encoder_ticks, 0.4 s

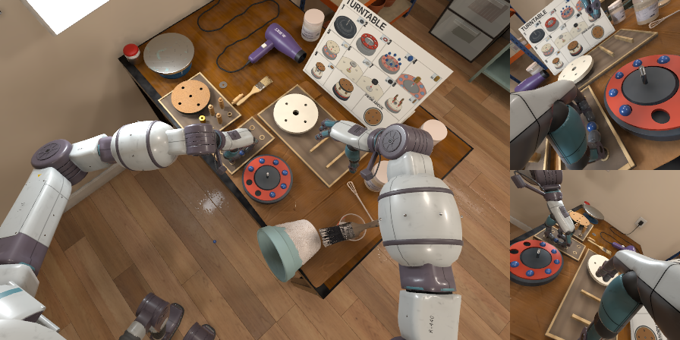R joints -50 137 88 72 117 -63 -44, 899 -215 903, 1 0 -100, 38 92 0, 119, tips 21 -14 151, 30 130 153, 6 130 154. L joints 96 39 -63 106 47 -72 38, 797 69 761, 0 0 -100, -92 38 0, 7, tips 24 -38 133, 26 -76 135, 9 -54 90. Torso joints 280. Base. Camera 481 -184 1695, 29 18 -94, 51 -86 -1
1481,3604,3049,2872,3381,1330,1545,119,21,-14,151,30,130,153,6,130,154,3139,2493,1329,3252,2583,1228,2477,7,24,-38,133,26,-76,135,9,-54,90,280,0,0,2048

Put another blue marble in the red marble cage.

1481,3604,3049,2873,3381,1330,1545,119,22,-14,152,30,130,154,6,130,154,3140,2493,1330,3252,2584,1226,2477,4,24,-40,132,26,-74,134,9,-54,84,280,0,0,2048
